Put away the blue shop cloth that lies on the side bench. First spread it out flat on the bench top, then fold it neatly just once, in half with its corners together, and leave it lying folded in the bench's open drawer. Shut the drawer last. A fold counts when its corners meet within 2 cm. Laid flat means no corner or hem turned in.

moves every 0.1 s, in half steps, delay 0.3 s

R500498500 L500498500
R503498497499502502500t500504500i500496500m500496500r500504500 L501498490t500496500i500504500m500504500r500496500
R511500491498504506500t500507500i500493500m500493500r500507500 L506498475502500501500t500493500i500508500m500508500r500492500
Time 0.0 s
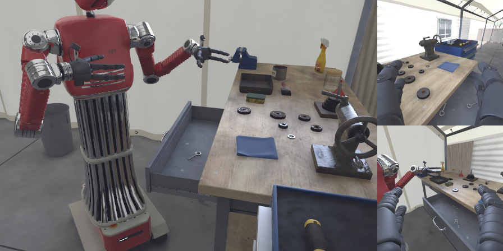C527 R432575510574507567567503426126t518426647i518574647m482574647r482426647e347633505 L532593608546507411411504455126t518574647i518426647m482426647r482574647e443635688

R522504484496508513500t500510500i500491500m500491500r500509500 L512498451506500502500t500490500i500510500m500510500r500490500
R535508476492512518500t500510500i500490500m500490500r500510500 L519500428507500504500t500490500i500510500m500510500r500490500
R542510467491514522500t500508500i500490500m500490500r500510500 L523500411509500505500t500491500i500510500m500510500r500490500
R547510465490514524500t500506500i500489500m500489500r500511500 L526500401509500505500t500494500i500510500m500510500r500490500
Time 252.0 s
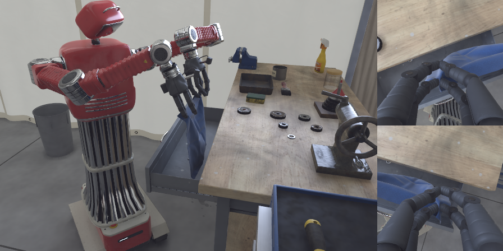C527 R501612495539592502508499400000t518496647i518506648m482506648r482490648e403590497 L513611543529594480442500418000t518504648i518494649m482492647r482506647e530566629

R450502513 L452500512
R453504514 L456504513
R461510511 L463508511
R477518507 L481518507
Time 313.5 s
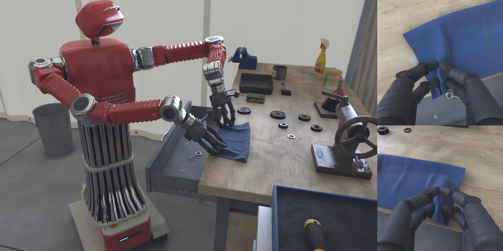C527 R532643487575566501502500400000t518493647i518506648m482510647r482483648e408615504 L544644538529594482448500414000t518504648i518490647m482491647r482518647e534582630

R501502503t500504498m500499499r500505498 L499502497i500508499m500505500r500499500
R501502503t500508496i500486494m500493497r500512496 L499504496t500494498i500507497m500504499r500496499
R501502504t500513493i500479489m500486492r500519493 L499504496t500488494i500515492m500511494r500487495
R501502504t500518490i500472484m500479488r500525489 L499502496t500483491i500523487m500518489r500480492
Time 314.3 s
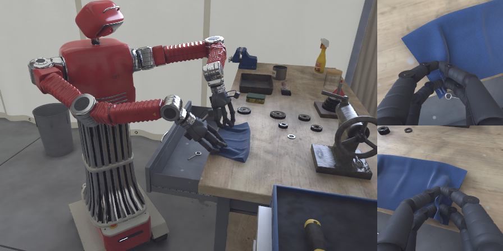C527 R532643488575566501501500400000t518496647i518506649m482504646r482488647e408615504 L544645537529594482448500414000t518503648i518492648m482499645r482515646e534582629

R500502506 L499502496
R502502507m500478488 L499502496
R500502506 L499502496
R501502504
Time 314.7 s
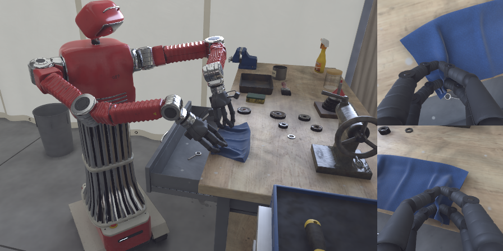C527 R532643489575566501501500400000t518496647i518506649m482504646r482488647e408615504 L544645536529594482448500414000t518502647i518492648m482499645r482515646e534582628

hold
hold
hold
hold
hold
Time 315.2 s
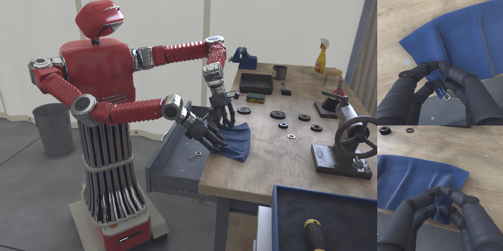C527 R532643490575566501501500400000t518496648i518506649m482504646r482488647e408615504 L544645535529594482448500414000t518502647i518492648m482499645r482515646e534582627

hold
R501488503 L500490500
R502474501 L502476501
R504458501 L502460501
R501450503 L501452503498500499500
R501452503501502498500 L502454501
R502462501 L502462501
R502480501500500500500 L502478501
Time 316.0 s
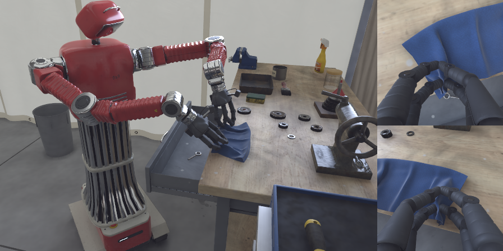C527 R533639489575566501501500400000t518496647i518506649m482504646r482487647e409613504 L544641535529594483448500415000t518502647i518492648m482499645r482515646e534580627

hold
L499496502
R498496499
hold
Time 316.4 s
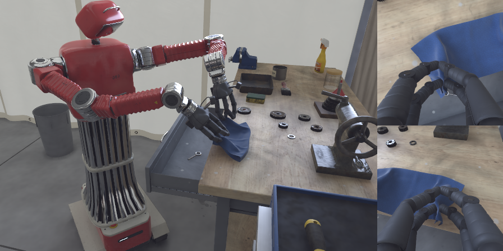C527 R533632489576565501501500400000t518496647i518506649m482504646r482487647e410609504 L545634535529594482448500415000t518502647i518492648m482499645r482515646e533579628

hold
hold
R497496501
hold
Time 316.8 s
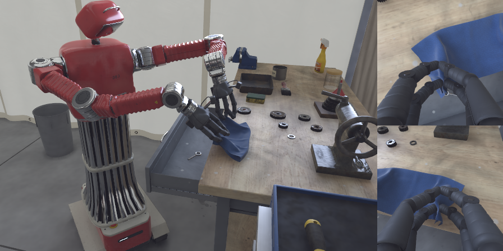C527 R534632489576565501501500400000t518496648i518506649m482504646r482487647e410609505 L545633535529594482448500415000t518502647i518492648m482499645r482515646e533579628

hold
hold
hold
R499496502
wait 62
R498478499 L500480500
R498456499499500497500 L502458501
R499430497499500496500 L504430501
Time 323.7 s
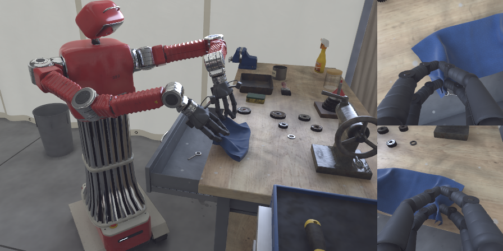C527 R533632489576565501501500400000t518496647i518506649m482504646r482488647e410609504 L545633535529594482448500415000t518502647i518492648m482499645r482515646e533579628

R497418497499500496500 L501416503e493470496
R487414500 L492412504e491464495
R473426504501500504500 L478426510502500501500
R455450509500500519500 L455450515
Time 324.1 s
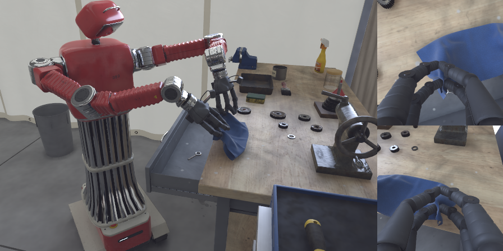C527 R533624489577564501501500400000t518496648i518506649m482504646r482488647e410606504 L546626535529594482448500415000t518502647i518492648m482499645r482515646e533577627

R443474515500500532500 L435476519
R440498516498500537500e496460494 L433500520
R447516514499500535500 L440516516
R461546511500500527500 L456546513499500497500
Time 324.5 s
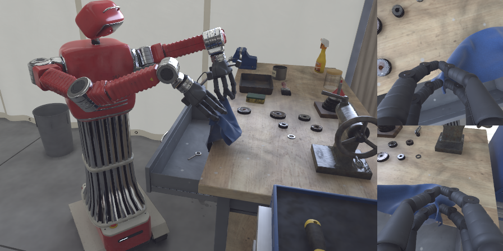C527 R528610489573568501501500400000t518496648i518506649m482504646r482488647e409597502 L541611536529594482448500415000t518502647i518492648m482499645r482515646e531570627

R476574509501500517500 L472572508497500495500
R488590505500500513500 L484586505496500494500e506524508
R493592502501500511500 L491590503496500494500
R497586503501500509500 L494586504
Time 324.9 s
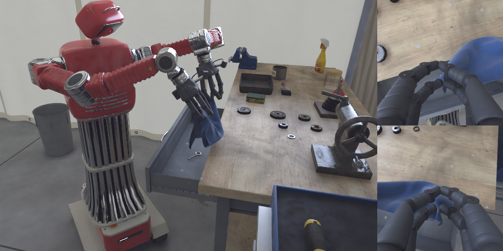C527 R517614492556583500501499400000t518496648i518506649m482504646r482488647e407593500 L529615540530594482448500415000t518502647i518492648m482499645r482515646e532571629

R497582501499500508500 L495582503497500497500
R499578502499500508500 L497576501
R499570502500500506500 L497568503
R494564504500500506500 L492562504501500503500
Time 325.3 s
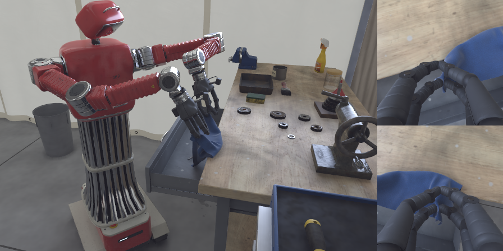C527 R515634492549587500501500400000t518496648i518506649m482504646r482488647e407603500 L527634540534592480448500414000t518502647i518492648m482499645r482515646e533577630

R488562505499500510500e498520506 L486562504503500505500e502516488
R475554507500500515500 L475554507504500508500e501510484
R463548511501500517500 L463548511507500511500
R453544514500500519500 L452544512508502513500
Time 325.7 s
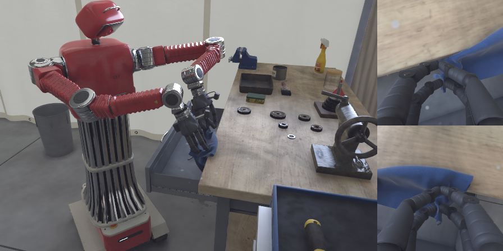C527 R514650493544590500501500400000t518496648i518506649m482504646r482488647e408610503 L526650540534592480448500414000t518502647i518492648m482499645r482515646e534583628

R451542514500500521500 L450542511508502515500
R452538512500500521500 L450538511508500515500
R454536512500500519500 L452534512508500515500
R456532513501500517500 L455534511508500513500
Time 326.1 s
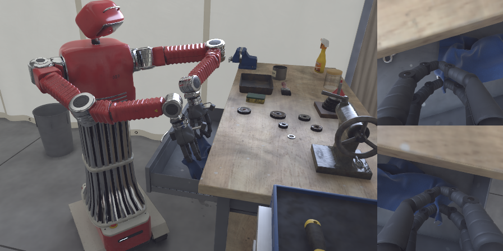C527 R507662494533594500501500400000t518496648i518506649m482504646r482488647e406614502 L518662542527595484448500415000t518502647i518492648m482499645r482515646e534586624

R456532513500500515500 L456532511508500513500
R461528511500500513500 L462528509507500511500
R468522509501500511500 L468522509505500510500
R481512507 L481512507
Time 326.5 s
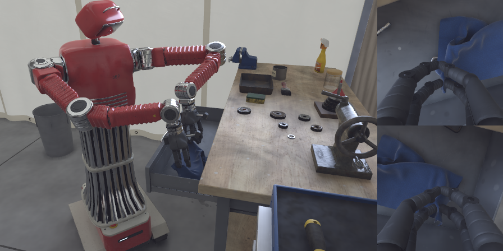C527 R497670497520598500501500400000t518496648i518506649m482504646r482488647e404618500 L508670544517598490448500415000t518502647i518492648m482499645r482515646e535589620

L495502503501500503500
R499496502499500502500
L499496502
hold
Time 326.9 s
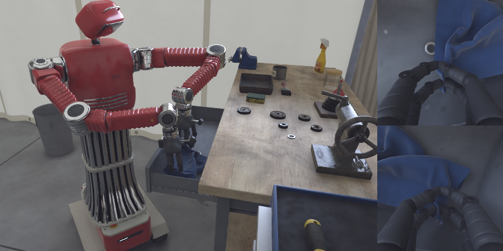C527 R490675498513599500501500400000t518496648i518506649m482504646r482488647e401621499 L502676546511599493448500415000t518502647i518492648m482499645r482515646e534591617

hold
hold
hold
hold
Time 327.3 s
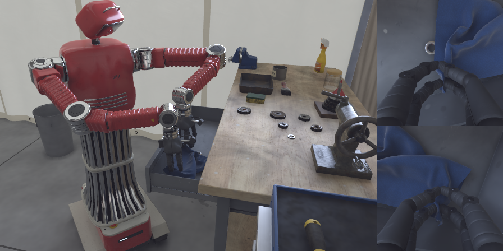C527 R490675499512599500501500400000t518496648i518506649m482504646r482488647e401621499 L502676546510599494448500415000t518502647i518492648m482499645r482515646e534591617

hold
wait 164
R506480500499500496500 L506480500499500497500e498486499
R515462499501498492500 L513462498496500494500
R524440497500498487500e502470492 L523438495493500489500
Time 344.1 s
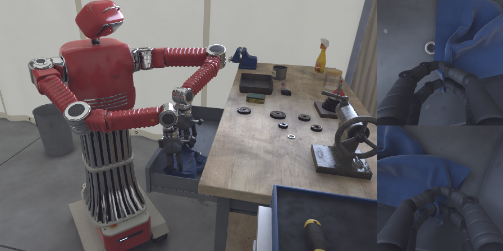C527 R490675499512599500501500400000t518496648i518506649m482504646r482488647e401621499 L502675546510599494448500415000t518502647i518492648m482499645r482515646e534591617

R530422497501500484500 L531424495492500487500
R532412498500500481500 L533414496492500487500
R531412502499500483500 L531412502494500487500
R529404509500500485500 L529404509495500490500
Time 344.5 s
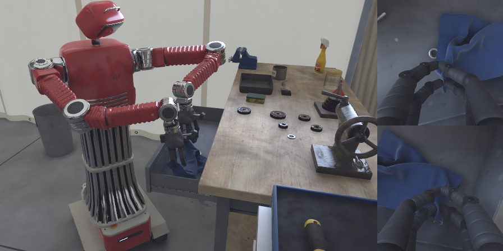C527 R495666498519598500502500400000t518496648i518506649m482504646r482488647e402618498 L506666545516598490448500415000t518502647i518492648m482499645r482515646e534587619

R522400517500500485500 L522402516496500492500
R517398520500500487500 L519400521497500495500e493472535
R516398522500500487500 L519398521497500495500e492468537
R518400523500500487500 L520402523497498495500
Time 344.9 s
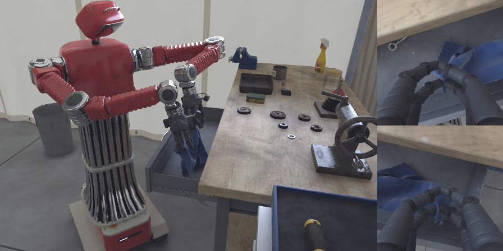C527 R501648499530595501501500400000t518496648i518506649m482504646r482488647e403611498 L512648545523596485448499415000t518502647i518492648m482499645r482515646e534582627

R517400524500500487500 L520400523497498495500
R519404527500500485500e509452505 L521406528497500495500
R519408533499500483500 L523410533497500495500
R519414540499500479500 L525416540
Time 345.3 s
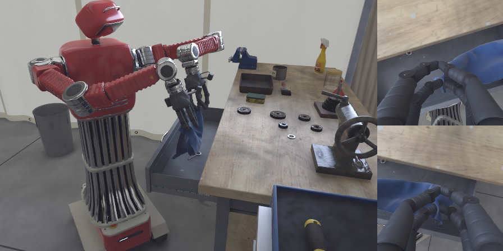C527 R505626503539592500501500400000t518496648i518506649m482504646r482488647e405601498 L517627550527595483448499414000t518502647i518492648m482499645r482515646e532576635

R521416547500500473500 L525416546501500498500
R520422549500500473500 L524424550e490492537
R521424551501500471500 L526426550
R521424553501500471500 L528426551
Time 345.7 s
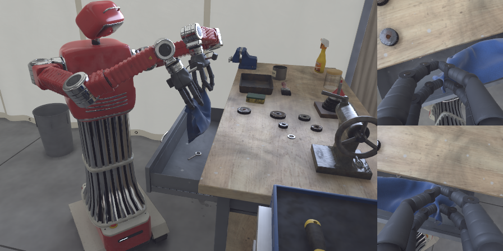C527 R510608510551586500501499400000t518496648i518506649m482504646r482488647e407593499 L522608557529594482448499414000t518502647i518492648m482499645r482515646e531574642

R519430550500500473500 L526430548
R516442541500500479500 L521442540
R512458529500498485500 L514458530
R506476514501498492500 L507476517
